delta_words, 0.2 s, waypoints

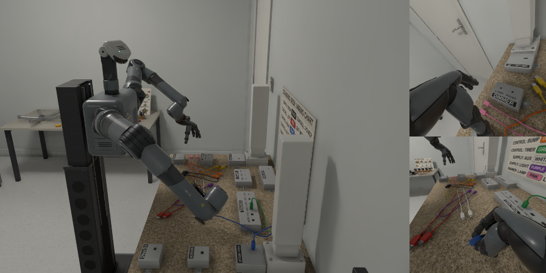R -19 751 1149, -53 81 25, 55 11 83, 0, tips 8 36 122, 24 54 124, 6 46 62, -14 43 55. L -78 660 1814, 9 99 -6, -58 1 -81, 96, tips 17 13 122, 29 -106 123, 6 -107 125, -18 -107 121. Base. Camera 808, 0 34 94, 100 0 0

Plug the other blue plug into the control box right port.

R right 19 up 18 away 10 tipnear 1 cw 5 tipright 5t510517495i499484493m500500501r500500501 L right 0
